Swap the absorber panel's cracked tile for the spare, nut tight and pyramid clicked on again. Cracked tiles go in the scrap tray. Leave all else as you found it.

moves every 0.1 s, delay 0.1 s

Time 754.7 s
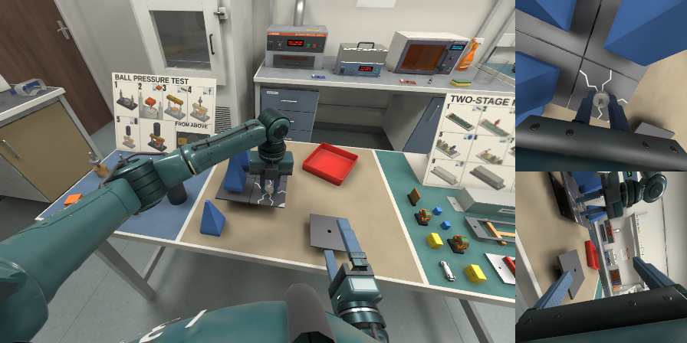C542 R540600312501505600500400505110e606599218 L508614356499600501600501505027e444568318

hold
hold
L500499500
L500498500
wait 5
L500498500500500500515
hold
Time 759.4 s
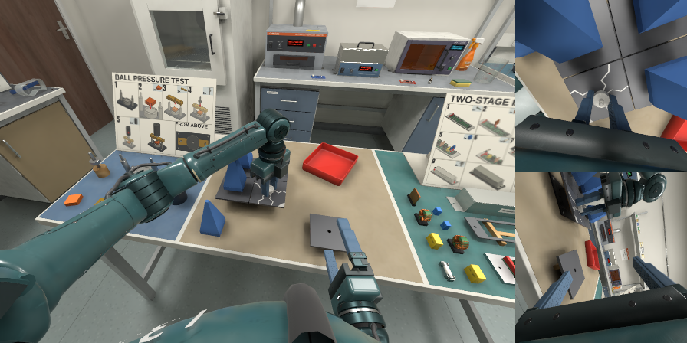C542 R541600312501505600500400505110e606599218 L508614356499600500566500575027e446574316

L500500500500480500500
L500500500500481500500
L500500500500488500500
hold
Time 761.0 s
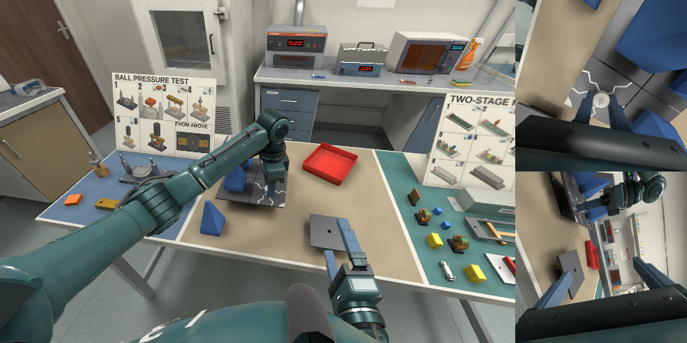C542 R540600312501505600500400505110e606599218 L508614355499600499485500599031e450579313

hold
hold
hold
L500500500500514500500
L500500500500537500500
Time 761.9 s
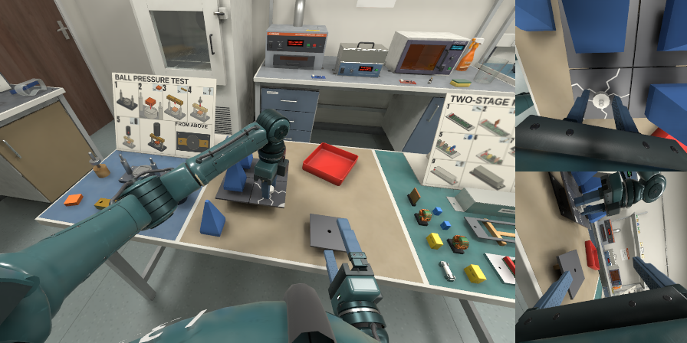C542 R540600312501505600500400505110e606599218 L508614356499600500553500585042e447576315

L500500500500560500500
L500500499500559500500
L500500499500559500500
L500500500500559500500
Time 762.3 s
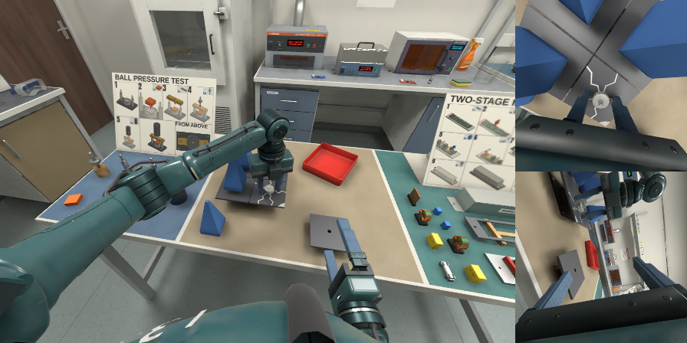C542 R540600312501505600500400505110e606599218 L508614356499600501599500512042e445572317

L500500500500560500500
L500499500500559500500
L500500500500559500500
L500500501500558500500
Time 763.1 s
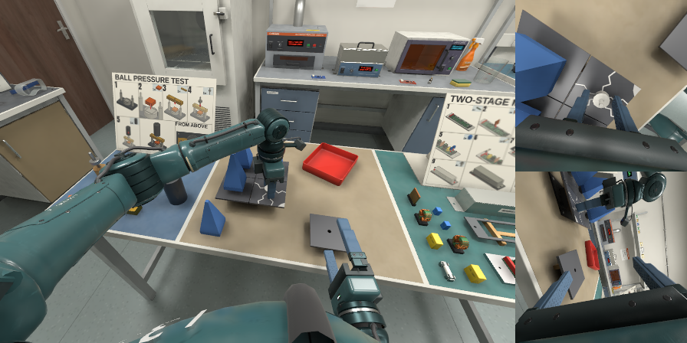C542 R540600312501505600500400505110e606599218 L508614356501600501515501401042e442566319

hold
hold
L500500500500500500496
hold
L500500500500500500496
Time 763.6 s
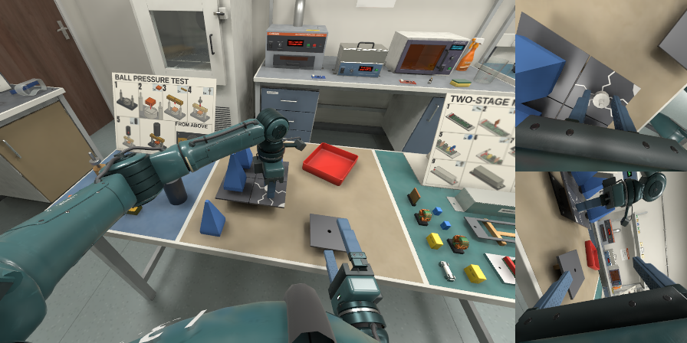C542 R540600312501505600500400505110e606599218 L508614356501600501514500401038e442566319

hold
L500500500500500500496
hold
L500500500500500500496
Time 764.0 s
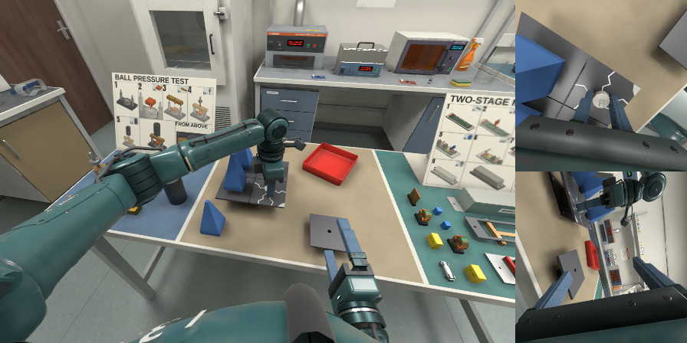C542 R540600312501505600500400505110e606599218 L508614356501600501514500401030e442566319

hold
L500500500500500500496
hold
L500500500500500500496
hold
L500500500500500500505
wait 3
L500500500500487500500
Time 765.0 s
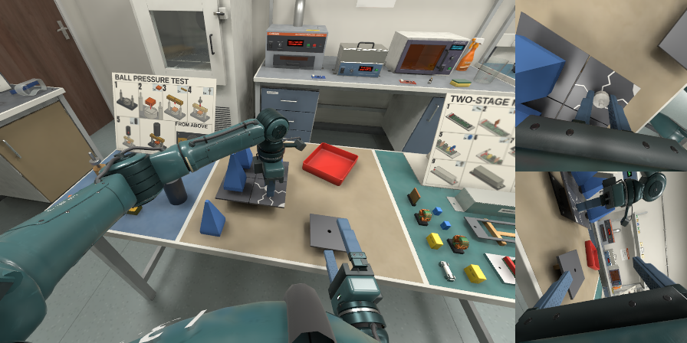C542 R540600312501505600500400505110e606599218 L508614356501600500514500401027e442566319

L500500500500465500500
L500500500500450500500
L500500500500446500500
L500500500500445500500
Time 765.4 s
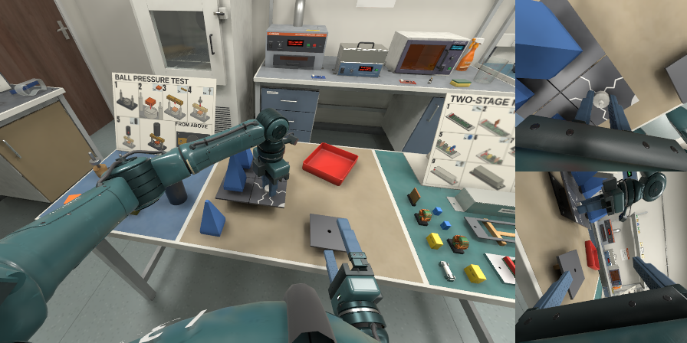C542 R540600312501505600500400505110e606599218 L508614356501600501556500417027e443568318

L501500500500444500500
L501500500500445500500
L500500500500445500500
L500500500500445500500
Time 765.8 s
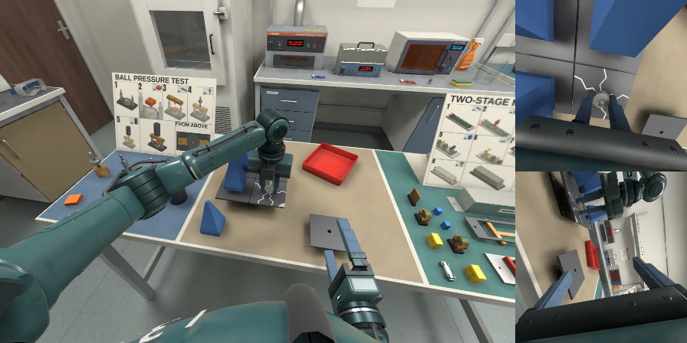C542 R541601310501505600500400505110e606600217 L508615354500600501599500486027e446574315

L500500500500444500500
L500500500500445500500
L500500500500445500500
L500500500500445500500
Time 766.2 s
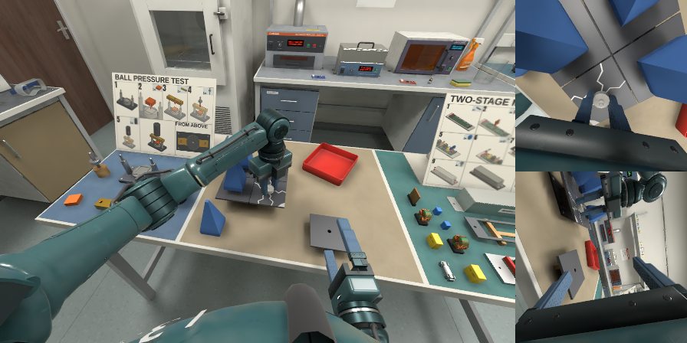C542 R541600312501505600500400505110e606599218 L508614356499600501576500564027e448577314

L500500500500445500500
L500500500500445499500
L500500500500458499500
L500500500500480500500
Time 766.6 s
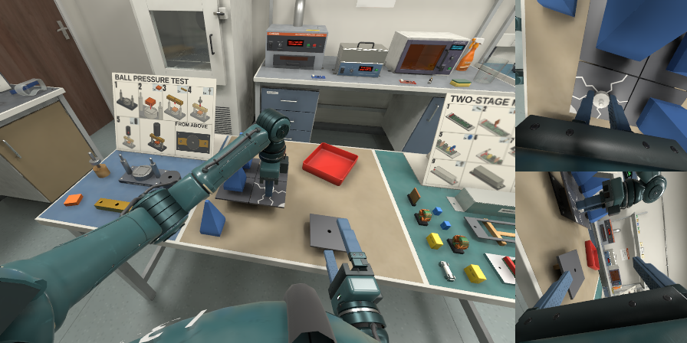C542 R541600312501505600500400505110e606599218 L508614355499600500503500600027e453582310

hold
hold
L500499500500500500500
L500498500
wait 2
L500500500500500500515
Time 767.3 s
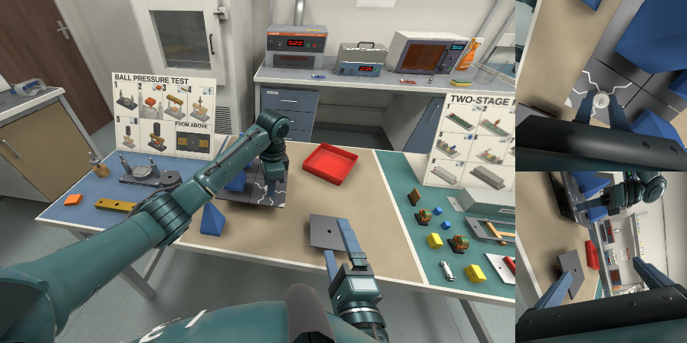C542 R540600312501505600500400505110e606599218 L508614355499600500485500599027e454583309

hold
hold
hold
hold
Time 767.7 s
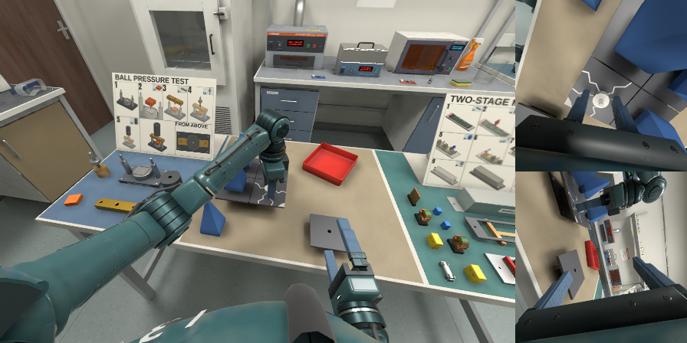C542 R540600312501505600500400505110e606599218 L508614356499600500485500599042e454583309

hold
L500500500500511500500
L500500500500535500500
L500500500500553500500
L500500500500558500500
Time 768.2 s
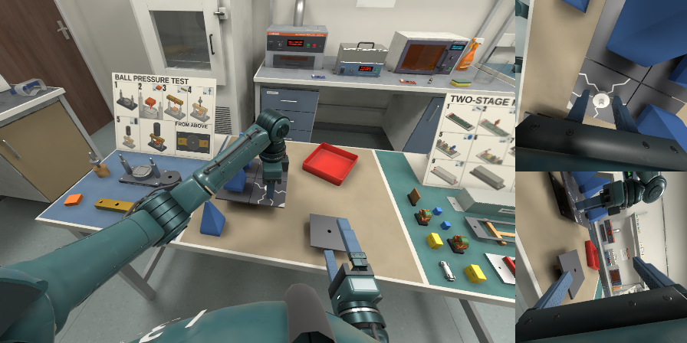C542 R540600312501505600500400505110e606599218 L508614355499600500509500600042e453582310

L499500500500558500500
L499499501500559500500
L500500500500559500500
L501500500500559500500
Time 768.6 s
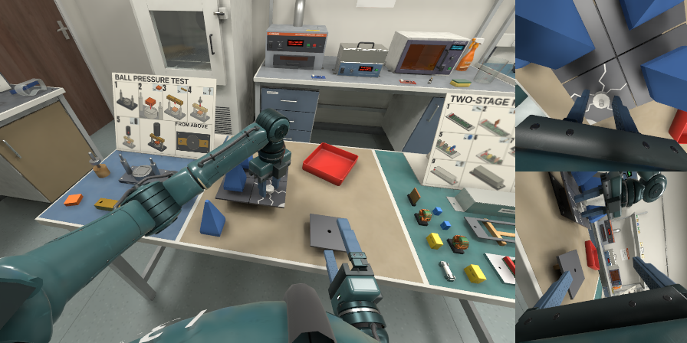C542 R540600312501505600500400505110e606599218 L508614356499600501584500555042e449578313

L501500500500560500500
L500500501500559500500
L499500500499559500500
L499499500500559500500
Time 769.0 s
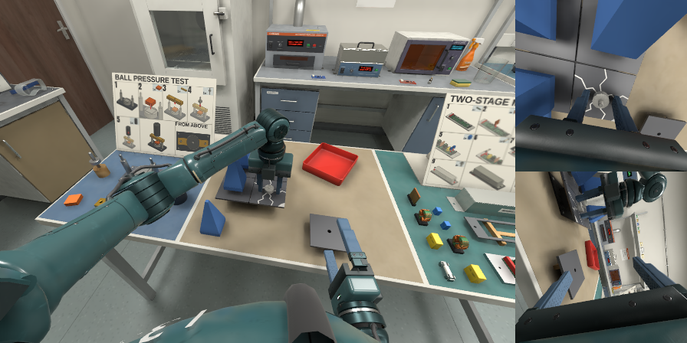C542 R540600312501505600500400505110e606599218 L508614356500600502595500469042e446574316

L500500500500559500500
L500500500500558500500
L500500500500548500500
L500500500500525500500
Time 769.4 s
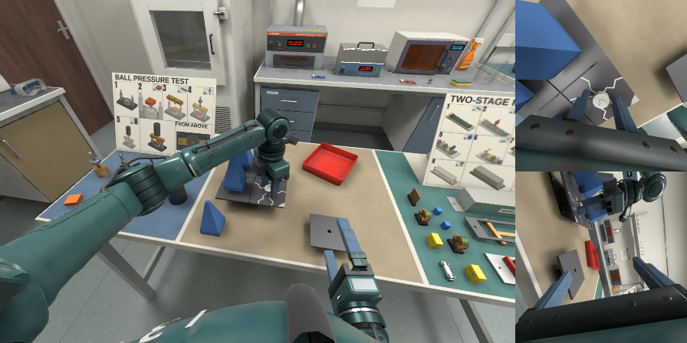C542 R541601310501505600500400505110e606600217 L509615354501600501536500407042e444571316

L500500499
hold
L500500500500500500500
hold
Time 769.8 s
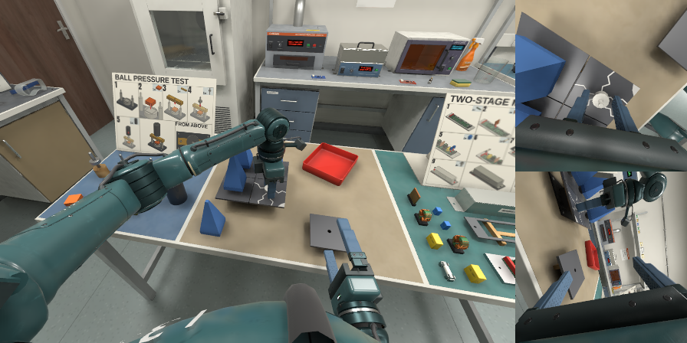C542 R540600312501505600500400505110e606599218 L508614356501600500514500401042e444569318

hold
L500500500500500500496
hold
L500500500500500500496
L500500500500500500496
hold
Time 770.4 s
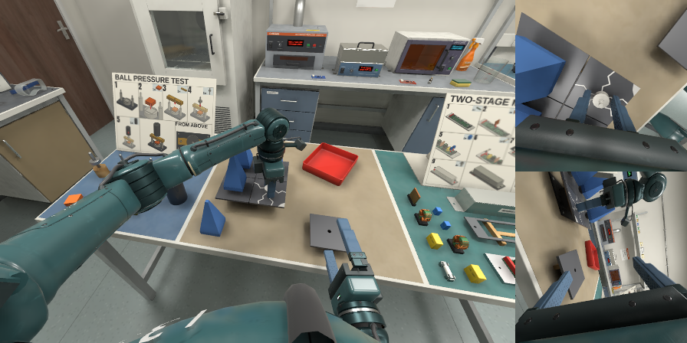C542 R540600312501505600500400505110e606599218 L508614356501600500514500401037e444569318

L500500500500500500496
hold
L500500500500500500496
hold
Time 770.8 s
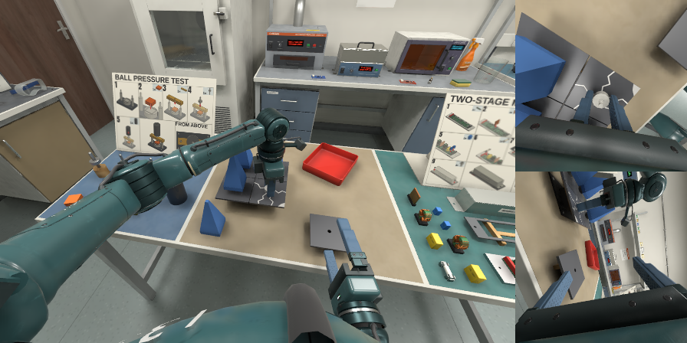C542 R540600312501505600500400505110e606599218 L508614356501600500514500401030e444569318

L500500500500500500496
hold
L500500500500500500496
hold
hold
L500500500500500500505
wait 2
L500500500500489500500
L500500500500467500500
L500500500500451500500
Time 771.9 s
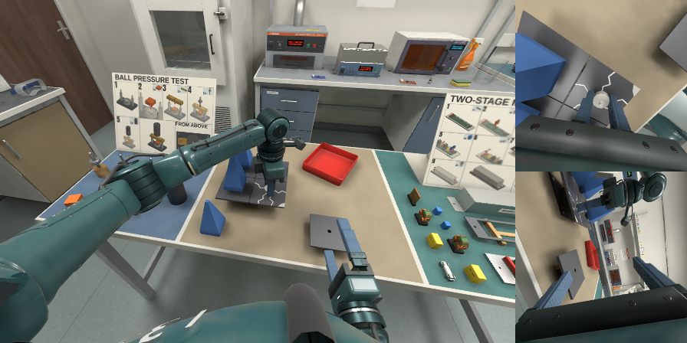C542 R541600312501505600500400505110e606599218 L508614356501600500521500402027e444569318

L500500500500446500500
L500500500500445500500
L500500500500445500500
L500500500500445500500
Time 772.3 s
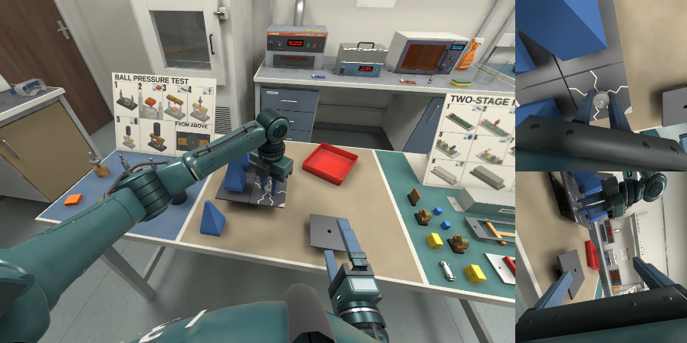C542 R540600312501505600500400505110e606599218 L508614356500600501584500445027e446573316

L500500500500445500500
L500500500500445500500
L500500500500445500500
L500500500500445500500
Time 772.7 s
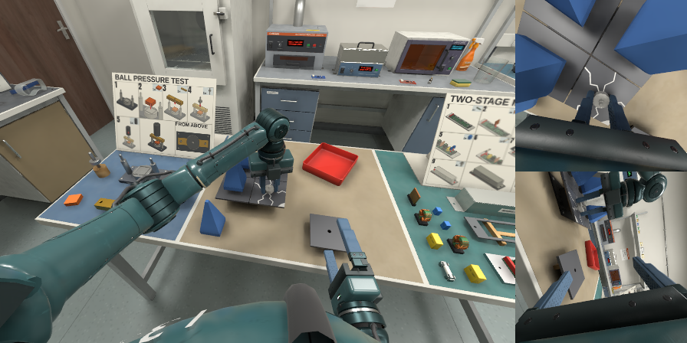C542 R540600312501505600500400505110e606599218 L508614356499600501597500526027e449578313

L500500500500445500500
L500500500500445500500
L500500500500445500500
L500500500500445500500
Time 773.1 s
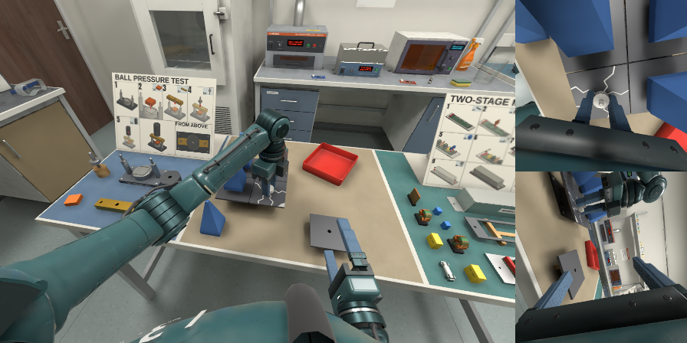C542 R540600312501505600500400505110e606599218 L507614356499600500546500589027e454583310

L500500500500456500500
L500500500500477500500
hold
hold
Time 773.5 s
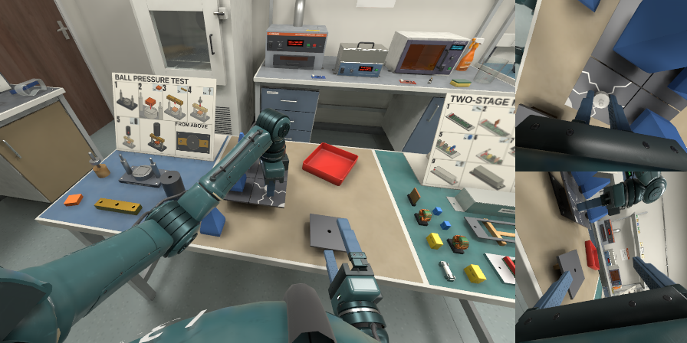C542 R540600312501505600500400505110e606599218 L507614355499600500486500599027e458586306

L500499500500500500500
L500498500e497497503
hold
hold
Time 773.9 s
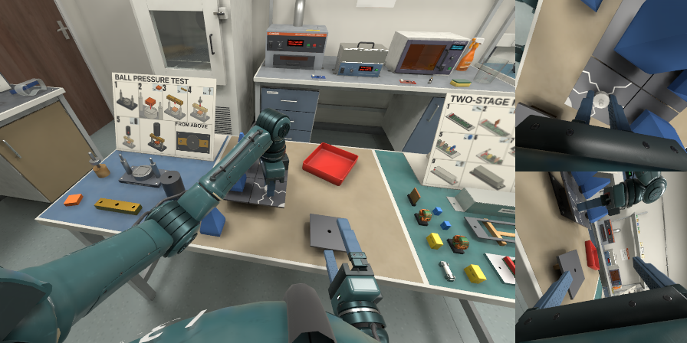C542 R540600312501505600500400505110e606599218 L507614355499600500485500599027e458586307

L500500500500500500515
hold
hold
hold
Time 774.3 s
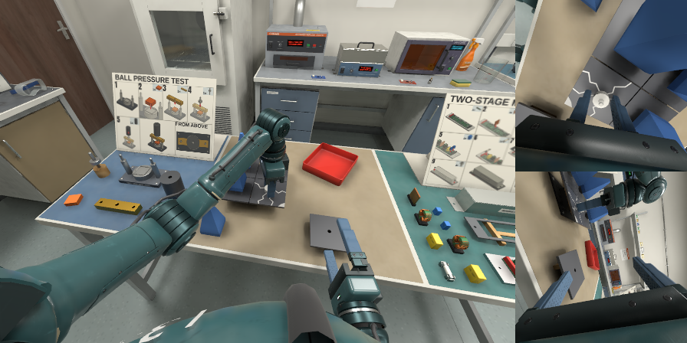C542 R539605311501505600500400505110e604604217 L506618354499600500485500599041e456590306

hold
L500500500500509500500
L500500500500532500500
L500500500500551500500
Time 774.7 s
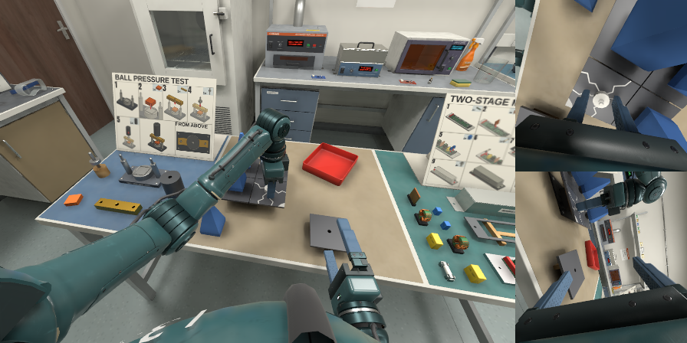C542 R539605311501505600500400505110e604604217 L506618354499600500497500600042e456590306

L500500500500558500500
L500500500500559500500
L500500500500559500500
L500500500500560500500
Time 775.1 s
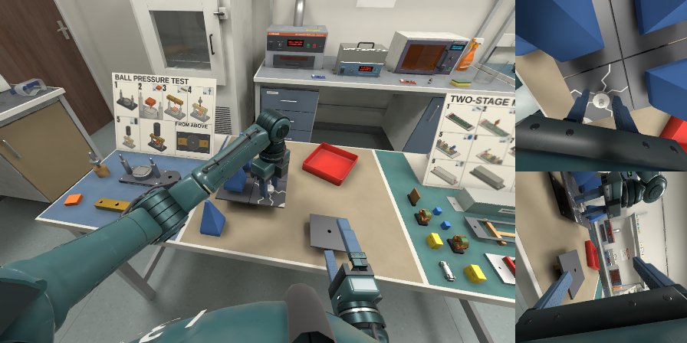C542 R539605311501505600500400505110e604604217 L506618354499600501575500566042e451586309

L500500500500559500500
L500500500500559500500
L500500500500559500500
L500500500500559500500
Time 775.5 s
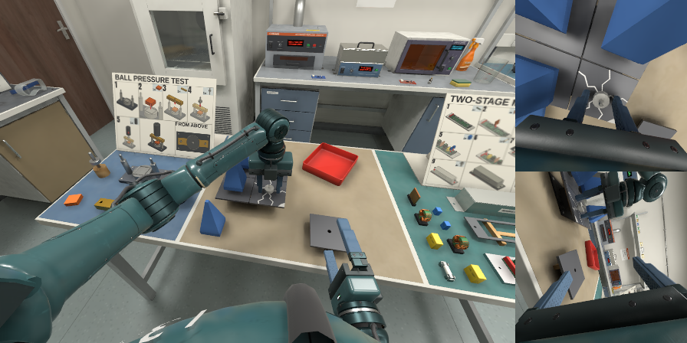C542 R539605311501505600500400505110e604604217 L506618355500600502599500483042e446582312

L500500501500559500500
L500500500499559500500
L501500500500559500500
L500500500500549500500
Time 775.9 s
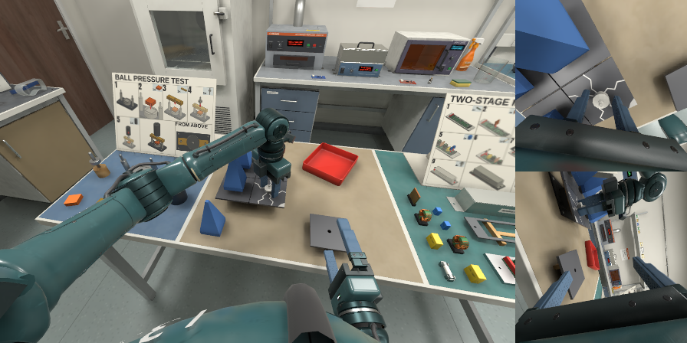C542 R542600310502505600500400505110e606599216 L510614354501600501547500412042e447573315

L499499500500526500500
L500500500500507500500
L500500500500501500500
hold
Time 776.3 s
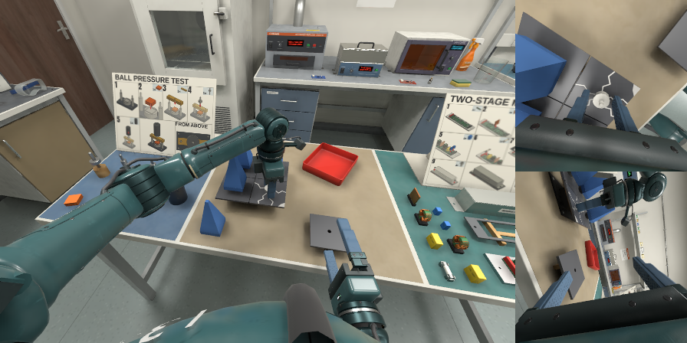C542 R542600310502505600500400505110e606599216 L510614354502600500514500401042e446571316

hold
L500500500500500500496
hold
L500500500500500500496
L500500500500500500496
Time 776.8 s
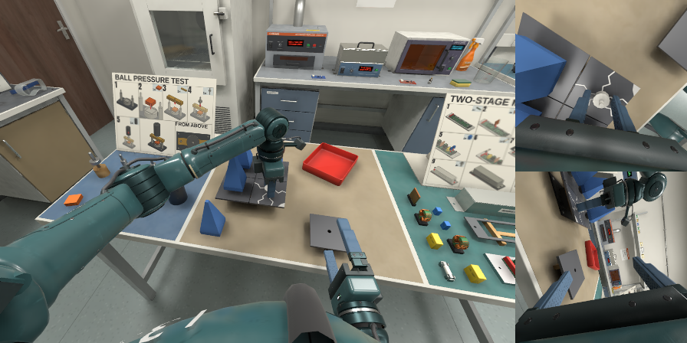C542 R539605311501505600500400505110e604604217 L507618354502600500515500401037e443576316

hold
L500500500500500500496
hold
L500500500500500500496
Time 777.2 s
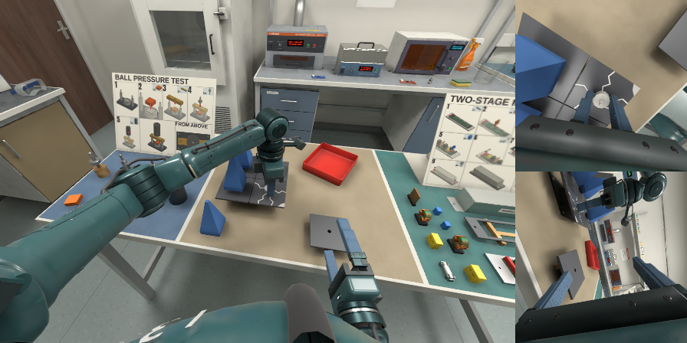C542 R539605311501505600500400505110e604604217 L507618354502600500515500401030e443576316

hold
L500500500500500500496
hold
L500500500500500500496
hold
hold
L500500500500500500505
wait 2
L500500500500491500500
L500500500500470500500
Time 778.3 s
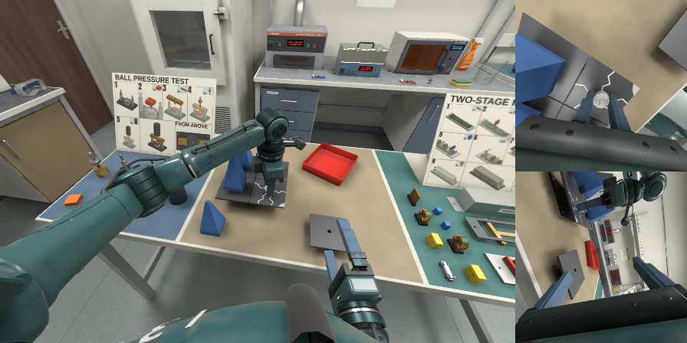C542 R539605311501505600500400505110e604604217 L507618354502600500515500401027e443576316

L500500500500452500500
L500500500500445500500
L500500500500444500500
L500500500500445500500
